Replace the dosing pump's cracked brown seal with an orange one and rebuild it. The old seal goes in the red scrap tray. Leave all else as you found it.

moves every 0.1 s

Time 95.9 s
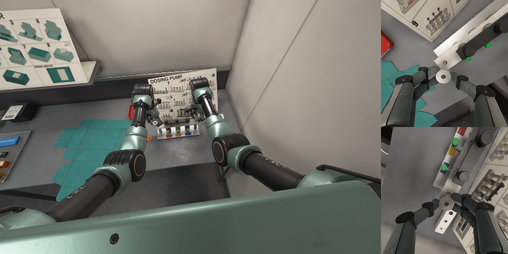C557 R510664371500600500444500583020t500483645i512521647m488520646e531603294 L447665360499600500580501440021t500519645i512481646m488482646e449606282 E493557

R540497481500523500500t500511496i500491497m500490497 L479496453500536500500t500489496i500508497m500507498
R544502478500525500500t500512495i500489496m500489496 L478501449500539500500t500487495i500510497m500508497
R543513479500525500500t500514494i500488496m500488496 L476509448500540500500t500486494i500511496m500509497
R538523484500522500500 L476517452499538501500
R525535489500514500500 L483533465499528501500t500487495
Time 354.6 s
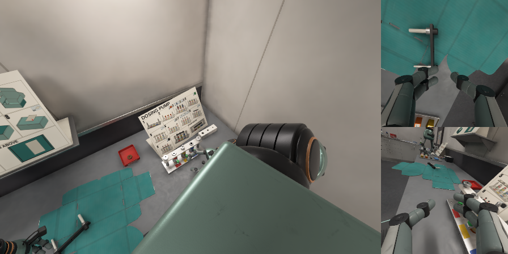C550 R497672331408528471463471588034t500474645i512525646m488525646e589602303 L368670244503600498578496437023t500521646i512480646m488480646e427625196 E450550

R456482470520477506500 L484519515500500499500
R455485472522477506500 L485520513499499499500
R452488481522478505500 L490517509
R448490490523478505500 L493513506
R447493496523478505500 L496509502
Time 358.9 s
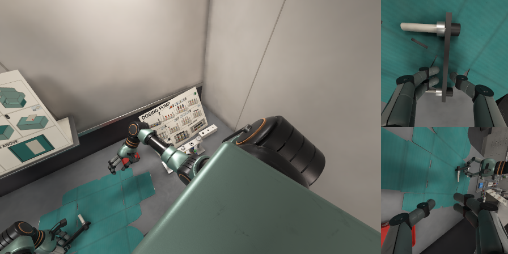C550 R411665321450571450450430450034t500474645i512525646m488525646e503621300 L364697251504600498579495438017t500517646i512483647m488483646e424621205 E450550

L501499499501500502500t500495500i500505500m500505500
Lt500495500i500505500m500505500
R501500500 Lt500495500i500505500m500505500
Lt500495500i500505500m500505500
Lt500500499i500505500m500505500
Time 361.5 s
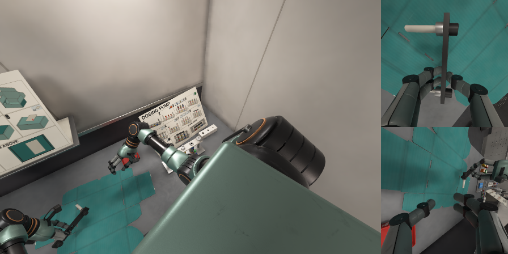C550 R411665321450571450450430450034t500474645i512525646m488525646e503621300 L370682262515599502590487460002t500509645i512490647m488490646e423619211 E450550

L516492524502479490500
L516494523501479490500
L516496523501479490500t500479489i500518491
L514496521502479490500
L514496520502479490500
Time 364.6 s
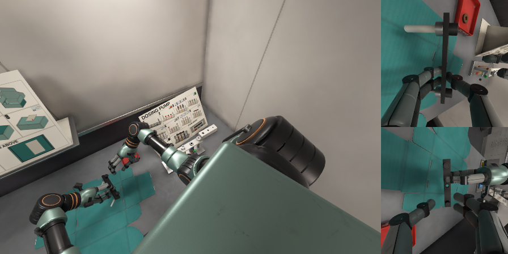C550 R411665321450571450450430450034t500474645i512525646m488525646e502621300 L403679301541578547555438555002t500509645i512490646m488490646e436621218 E450550

R493506495
R488510492499500501500
R484514489
R483517488499500501500
R483516489
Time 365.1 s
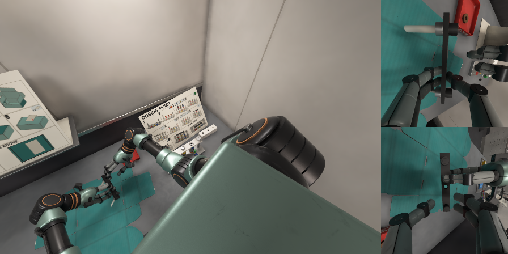C550 R404672316449569449451428451034t500474645i512525646m488525646e497619299 L403679301541578547555438555002t500509645i512490646m488490646e436621218 E450550

R487513490
R492510491 L501498499
R495508493500501500500
R496506493
R497503495500500500500
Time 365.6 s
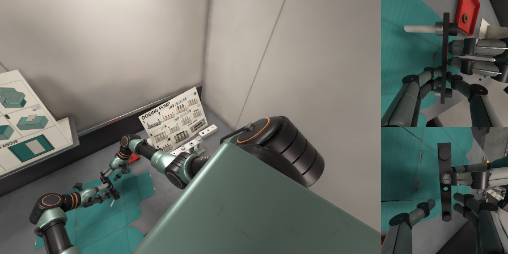C550 R398678312449569449451427452034t500474645i512525646m488525646e492616299 L403679301541578547555438555002t500509645i512490646m488490646e436621218 E450550

R498502496
R499501497
R500500498
R500499499
hold
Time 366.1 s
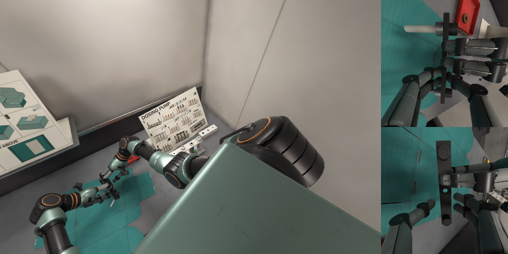C550 R397679311449569448451427452034t500474645i512525646m488525646e491615299 L403679301541578547555438555002t500509645i512490646m488490646e436621218 E450550

hold
R500499497t500503500i500497500m500496500
R498500496t500504500i500496500
Rm500496500
Rt500504500i500496500m500496500
R501498499t500504500i500496500m500496500
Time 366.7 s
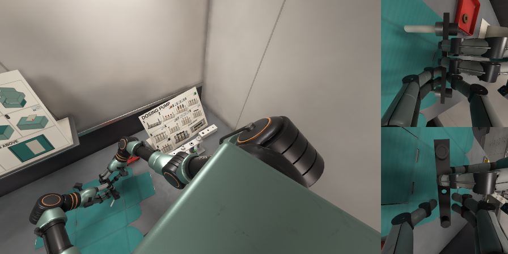C550 R396679310449569449451428452026t500478645i512521646m488520646e490615299 L403679301541578547555438555002t500509645i512490646m488490646e436621218 E450550

Ri500496500m500496500 Lt500480490i500520490
Rt500504500i500496500m500496500
R501499499t500501500i500496500m500496500
Rt500499500i500501500m500500501
Rt500507497i500495498m500495498
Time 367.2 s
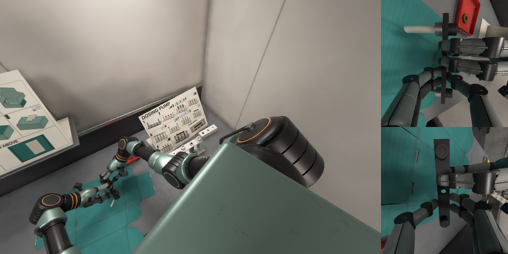C550 R396679310449569449451428452019t500480645i512517647m488517647e490615299 L403679301541578547555438555002t500510645i512490646m488491646e436621218 E450550

Rt500516494i500489496m500489496
Rt500521491i500485494m500484493
hold
Ri500485494m500484493 L501499499t500486493i500514493m500512495
Rm500484494 Lt500496498i500504498m500504498
Lt500501500i500499500m500499500
Lt500502500i500498500m500498500
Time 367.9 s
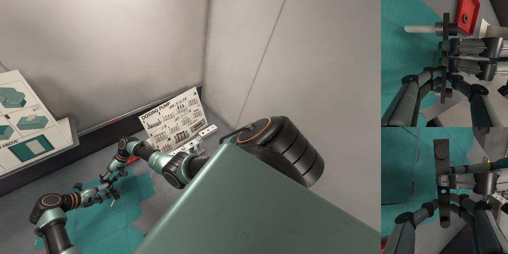C550 R396679310449569449451428452016t500483644i512516646m488516646e490615299 L403679301541578547556438555005t500511645i512489647m488489646e436621218 E450550

Lt500503500i500497500m500497500
Lt500505500i500496500m500496500
Lt500506500i500495500m500494500
Lm500496500
hold
hold
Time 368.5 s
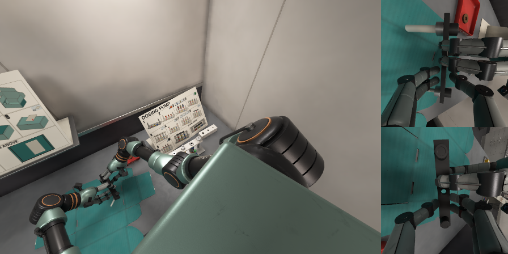C550 R396679310449569449451428452016t500483644i512516646m488516646e490615298 L403679301541578547556438555018t500518645i512483647m488483646e436621218 E450550

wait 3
L501497499
L500495498
L498493496
L496490493
L494487491
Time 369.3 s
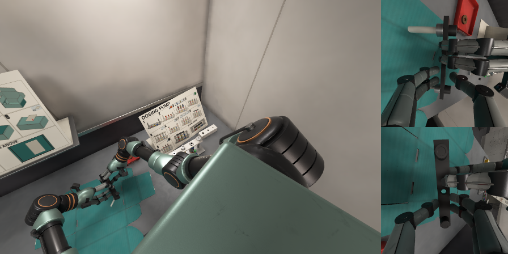C550 R396679310449569449451428452016t500483644i512516646m488516646e490615298 L402676299541578547556438555018t500518645i512483647m488483646e436622217 E450550

L493484490
L493484490
L495487492
L497491495
L499494497
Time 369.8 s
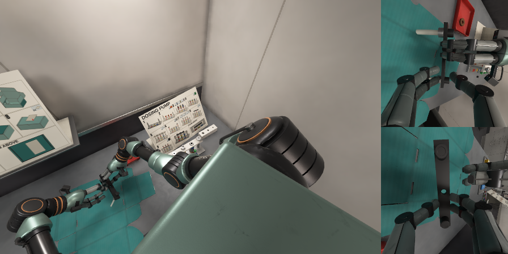C550 R396679310449569449451428452016t500483644i512516646m488516646e490615299 L398670295541578547556438555018t500518645i512483647m488483646e434622214 E450550

hold
hold
R502498500 Lt500501500i500499500m500499500
R506496503 L500499499t500509500i500491500m500491500
R511493508500501500500 Lt500518500i500483500m500482500
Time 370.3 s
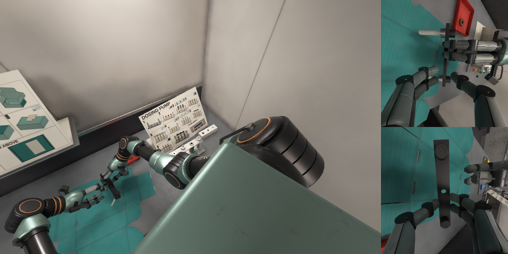C550 R398678312449569449451428452016t500483644i512516646m488516646e491615299 L398669295541578547556438555027t500523646i512478647m488478647e434622214 E450550

R514491512500503499500 Lt500524500i500476500m500476500
R516489513501506499500 Lt500527500i500473500m500473500
R520484515502510498500 Lt500527500i500472500m500472500
R525482517502514498500 Lt500528500i500473500m500472500
R529480519501518497500 Lt500519500i500479499m500479499
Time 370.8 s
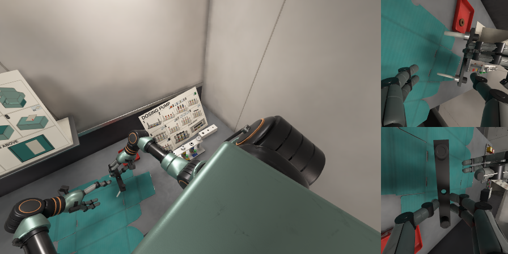C550 R408671321443572461440431460016t500483644i512516646m488516646e503623295 L398669295541578547556438555109t500564646i512438648m488437647e434622214 E450550

R531479521501520496500 Lt500512499i500487499
R533478521502522496500 Lt500506499
R533479519502523495500 L502499500m500498500
R533479519502524495500 L505497502501501499500t500501500
R533479520501525494500 L508496504502501498500
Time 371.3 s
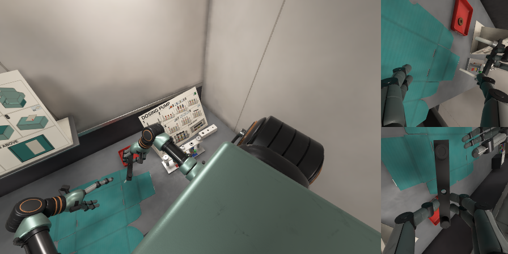C550 R426660333439579490422438488016t500483644i512516646m488516646e520629289 L399669296542577548555437554126t500573645i512429647m488429647e434622215 E450550

R532480519500524493500 L513496507503502496500
R531481519500523493500 L517495510505504493500
R531481519499524493500 L520494513507505491500
R531483518498523492500 L522495515508506490500
R532485519498523491500t500511495i500494499m500486494 L524496516509507488500
